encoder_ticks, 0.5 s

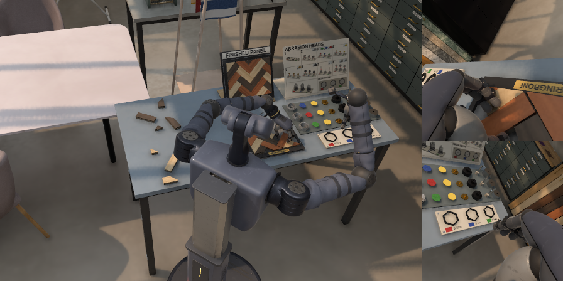R joints 79 36 -31 97 53 -115 33, 572 -255 361, 0 0 -100, 100 0 0, 96, tips 15 -12 123, 21 106 124, 4 106 125, -13 107 122, -28 104 102. L joints 76 18 -87 55 121 -55 -65, 632 11 36, 1 -14 -99, -8 99 -14, 36, tips 14 -21 124, 24 -71 125, 6 -71 125, -10 -43 56, -22 -42 51. Torso joints 693. Base. Camera -859 -386 1530, 61 34 -72, 52 -85 5
2951,2458,1693,3156,2648,737,2421,96,15,-12,123,21,106,124,4,106,125,-13,107,122,-28,104,102,2913,2258,1054,2672,3420,1422,1311,36,14,-21,124,24,-71,125,6,-71,125,-10,-43,56,-22,-42,51,693,0,0,2048

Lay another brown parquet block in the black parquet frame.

2951,2458,1693,3156,2648,737,2421,96,15,-12,123,21,106,124,4,106,125,-13,107,122,-28,104,102,2913,2257,1053,2671,3420,1422,1311,47,15,-16,124,24,-77,125,6,-78,125,-10,-41,63,-22,-40,56,693,0,0,2048
